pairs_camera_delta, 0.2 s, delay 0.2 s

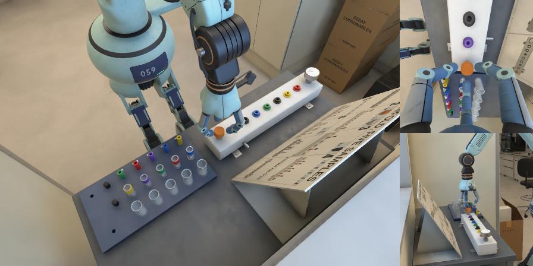R 50 -18 611, 5 55 83, 11 83 -55, 38, tips 0 -27 147, 23 13 146, -24 14 146. Base. Camera 592, -5 -55 -83

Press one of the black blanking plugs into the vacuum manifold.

position x=-6 y=-5 z=-10 rotation rx=-0.1 ry=-1.5 rz=-2.3 grip=-9 thumb thumb_x=+0 thumb_y=+5 thumb_z=+0 index index_x=-4 index_y=-2 index_z=+0 middle middle_x=+3 middle_y=-2 middle_z=+0 | base forward=+0 left=+0 turn_left=+0.0
